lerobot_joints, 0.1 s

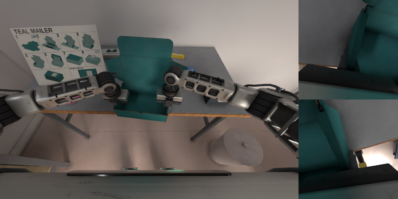R joints 53 27 -76 94 67 -91 71, 380 -87 22, -16 2 -99, -13 -99 0, 9. L joints 52 41 -79 105 49 -76 57, 428 149 20, 21 -3 -98, -13 -99 0, 9. Torso joints 457. Base. Head 0 56. Camera 110 0 518, 56 0 -83, 0 -100 0
{"right_j1.pos": 53.2, "right_j2.pos": 27.2, "right_j3.pos": -76.5, "right_j4.pos": 94.0, "right_j5.pos": 66.6, "right_j6.pos": -90.7, "right_j7.pos": 70.7, "right_grip.pos": 9, "left_j1.pos": 52.1, "left_j2.pos": 40.7, "left_j3.pos": -78.9, "left_j4.pos": 104.7, "left_j5.pos": 48.8, "left_j6.pos": -76.5, "left_j7.pos": 57.3, "left_grip.pos": 8, "t1.pos": 456.6, "forward.pos": 0.0, "left.pos": 0.0, "turn_left.pos": 0.0, "pan.pos": -0.1, "tilt.pos": 56.1}

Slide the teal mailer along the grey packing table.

{"right_j1.pos": 53.2, "right_j2.pos": 27.2, "right_j3.pos": -76.7, "right_j4.pos": 93.9, "right_j5.pos": 66.7, "right_j6.pos": -91.1, "right_j7.pos": 70.3, "right_grip.pos": 28, "left_j1.pos": 52.0, "left_j2.pos": 41.0, "left_j3.pos": -78.8, "left_j4.pos": 105.1, "left_j5.pos": 48.7, "left_j6.pos": -76.5, "left_j7.pos": 57.3, "left_grip.pos": 6, "t1.pos": 456.0, "forward.pos": 0.0, "left.pos": 0.0, "turn_left.pos": 0.0, "pan.pos": -0.1, "tilt.pos": 56.0}
